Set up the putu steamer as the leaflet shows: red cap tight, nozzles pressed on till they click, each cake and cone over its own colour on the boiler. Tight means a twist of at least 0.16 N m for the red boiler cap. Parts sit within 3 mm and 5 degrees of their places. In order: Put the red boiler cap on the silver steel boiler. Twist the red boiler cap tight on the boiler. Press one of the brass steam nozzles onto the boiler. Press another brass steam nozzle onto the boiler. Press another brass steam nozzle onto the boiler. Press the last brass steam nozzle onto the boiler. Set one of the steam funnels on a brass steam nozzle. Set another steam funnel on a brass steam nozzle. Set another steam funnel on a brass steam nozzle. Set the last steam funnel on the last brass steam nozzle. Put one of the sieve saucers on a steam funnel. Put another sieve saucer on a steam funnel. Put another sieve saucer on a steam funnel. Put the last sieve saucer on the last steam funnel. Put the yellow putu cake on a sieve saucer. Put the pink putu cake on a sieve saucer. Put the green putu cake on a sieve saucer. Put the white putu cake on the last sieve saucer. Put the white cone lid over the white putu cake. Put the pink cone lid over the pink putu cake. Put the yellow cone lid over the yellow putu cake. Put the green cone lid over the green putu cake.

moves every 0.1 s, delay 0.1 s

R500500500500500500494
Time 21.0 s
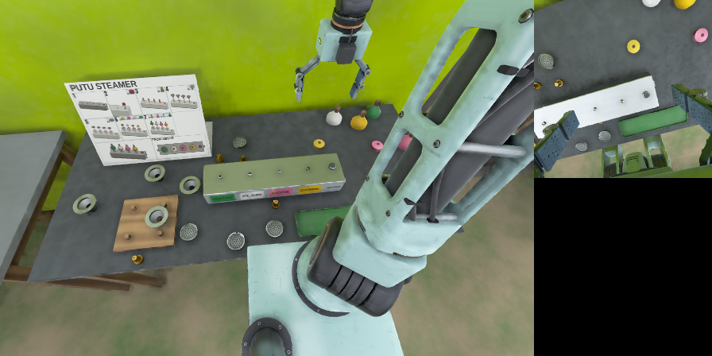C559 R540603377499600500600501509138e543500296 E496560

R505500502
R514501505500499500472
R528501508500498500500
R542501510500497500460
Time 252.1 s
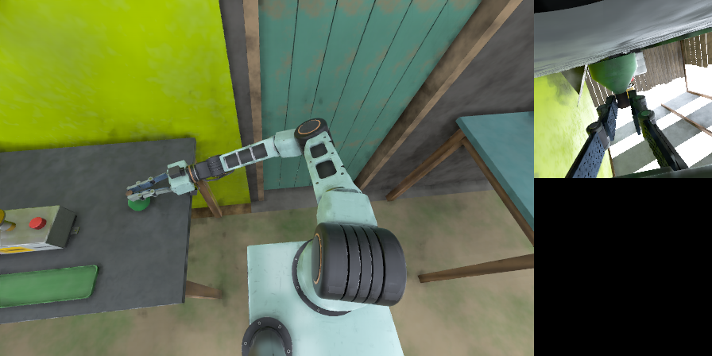C559 R391664333407503464536500407020e532618352 E495560

R501504500
R501504500
R500503500
R500500500
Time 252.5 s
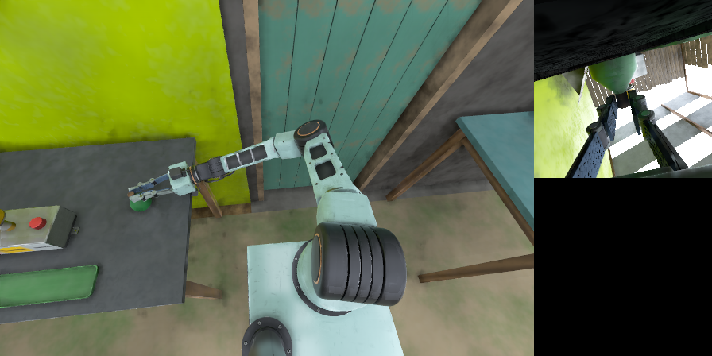C559 R391665333407503464536500407020e532619351 E495560

hold
hold
hold
hold
hold
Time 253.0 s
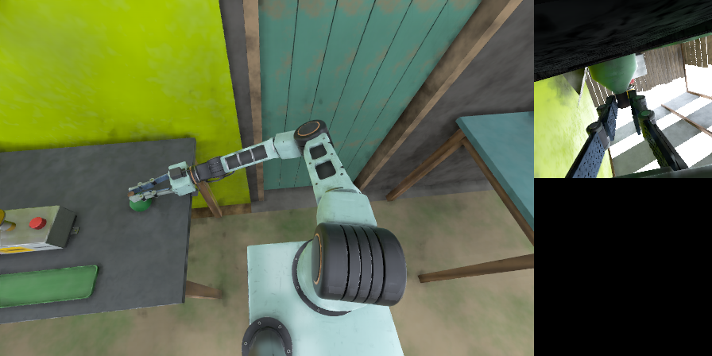C559 R392665333407503464536500407020e532619351 E495560

R500500500500500500521
hold
hold
hold
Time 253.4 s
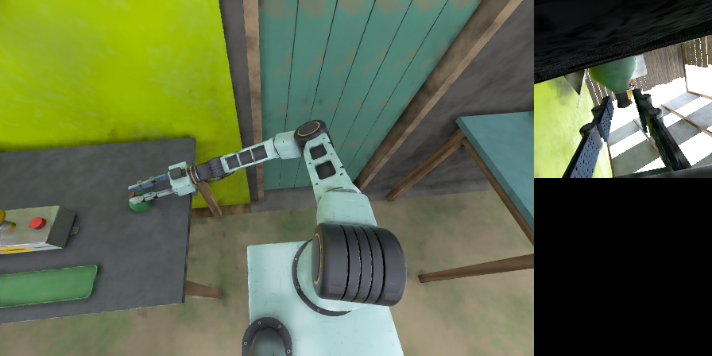C559 R392665333407503464536500407042e532619351 E495560

hold
R500491500
R500480500500499499500
R500478500503498492500
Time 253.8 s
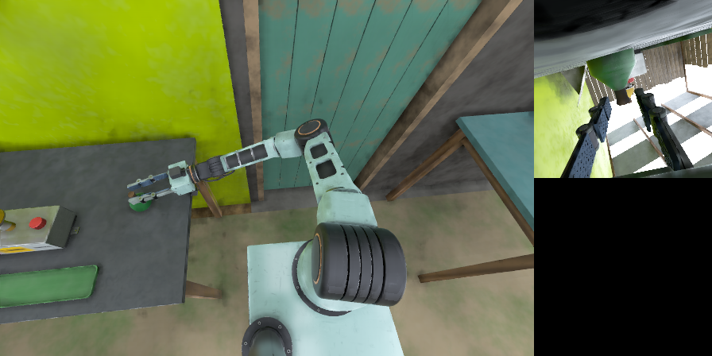C559 R392663333407503464536500407042e533618351 E495560

R500485500507497483500
R500491499510495477500
R500494499511494475500
R500494500512495474500
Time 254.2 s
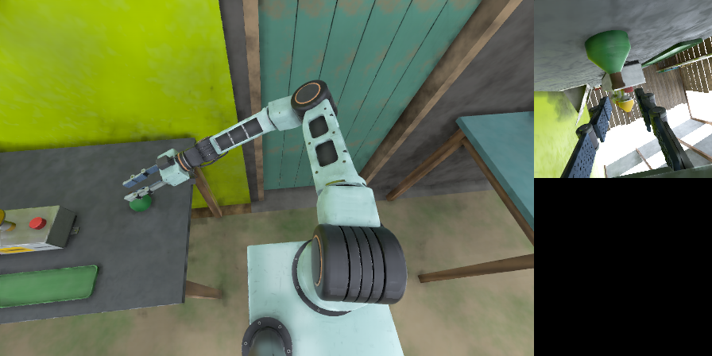C559 R392657332415535461542500409042e523583357 E495560

R500494499512495475500
R500493499513495475500
R499494500513495475503
R498493500514495475503
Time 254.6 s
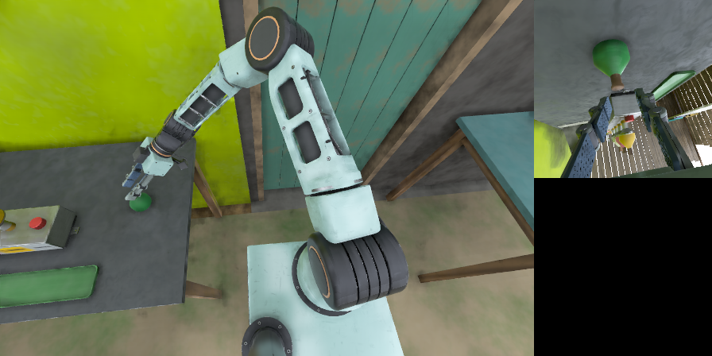C559 R392654332437569466548500412044e498546341 E495560

R497493500514495475497
R496494498515495475500
R496497498515495476500
R495498498516495476500
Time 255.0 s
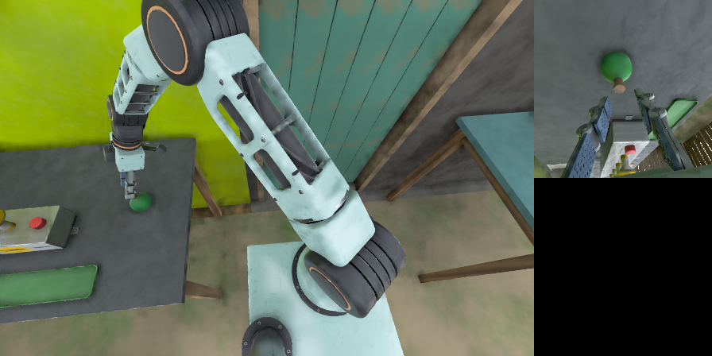C559 R390651332467592479555501416041e475534315 E495560

R495500498516495476500
R495501498514496480500
R496502499512496484500
R499503500507498490500
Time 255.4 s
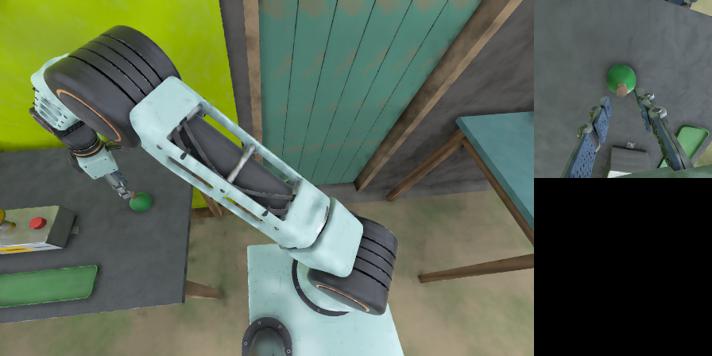C559 R388650331496600498560501420041e461540299 E495560

R500502500503499496500
hold
hold
R500501499
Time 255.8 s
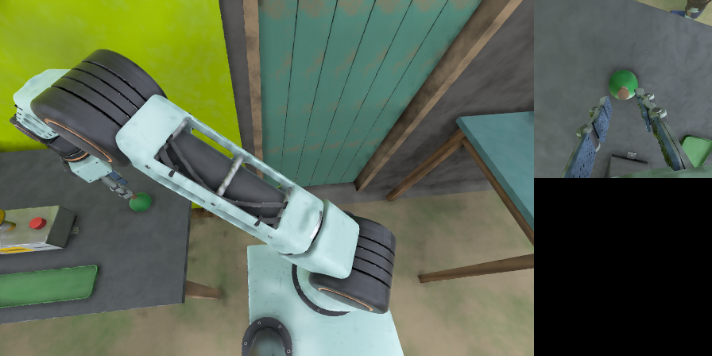C559 R388651331499600501561501420041e459541297 E495560

hold
hold
R500501499
hold
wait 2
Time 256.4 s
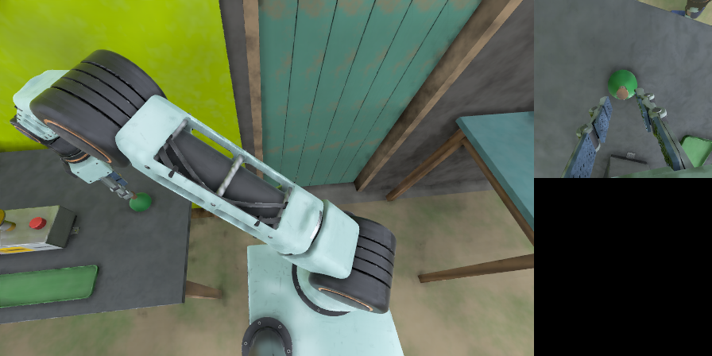C559 R388651331499600501561501420041e459541297 E495560

R500508500
R499516500
R498522500
R498523501
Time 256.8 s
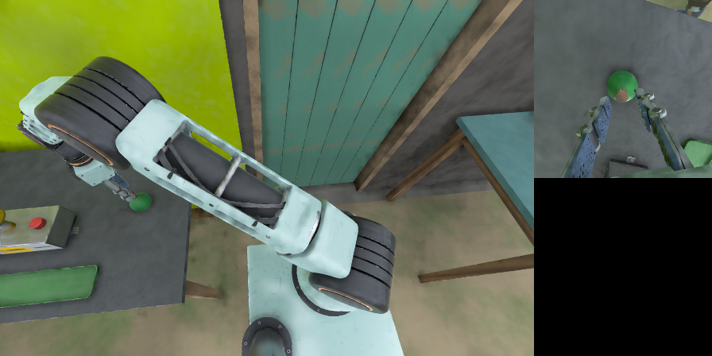C559 R387657331499600500561501420041e457545298 E495560

R499518501
R500511500
R500504500
hold
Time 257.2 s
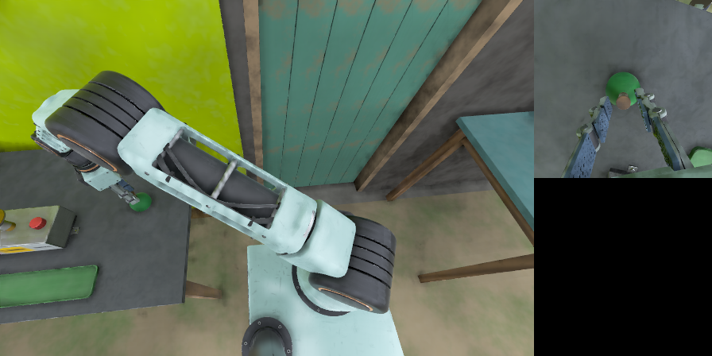C559 R387662331499600500561501420041e456548298 E495560

hold
R500500500500500500474
hold
hold
hold
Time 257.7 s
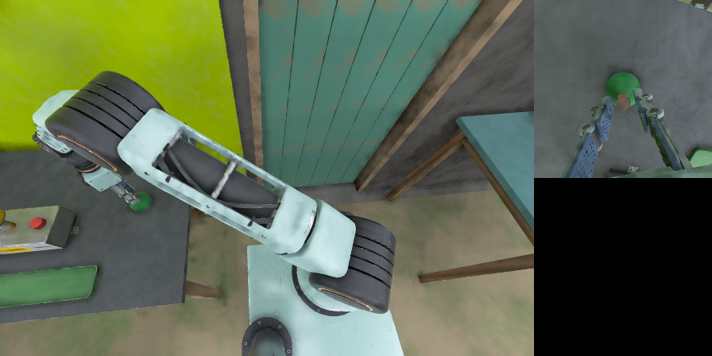C559 R387663331499600500561501420025e456548298 E495560

hold
hold
R500498500500500500494
R500491500
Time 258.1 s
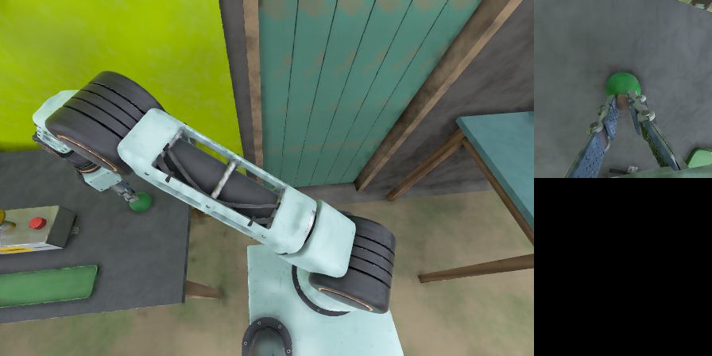C559 R387662331499600500561501420020e456548298 E495560

R500483500
R500471500
R501461501
R505454503
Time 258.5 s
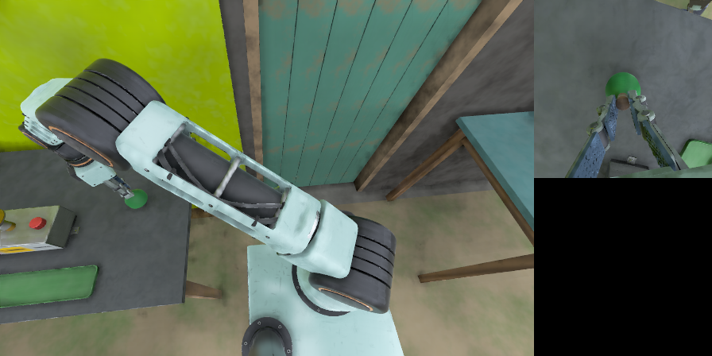C559 R387651331499600501561501420020e459541297 E495560

R510452506
R517454511
R522459514
R527464517
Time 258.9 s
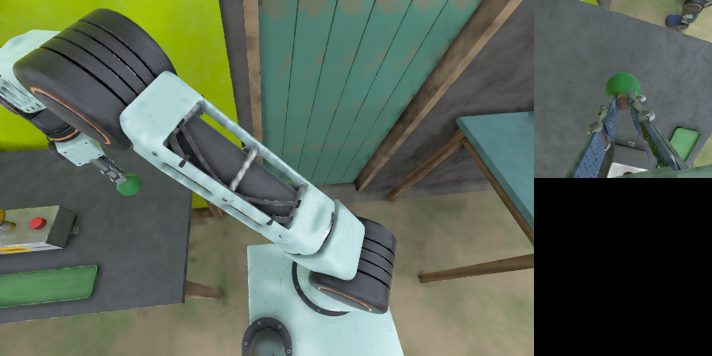C559 R393633335499600501561501421020e465533296 E495560

R531466518
R533470520
R535472521
R536474521
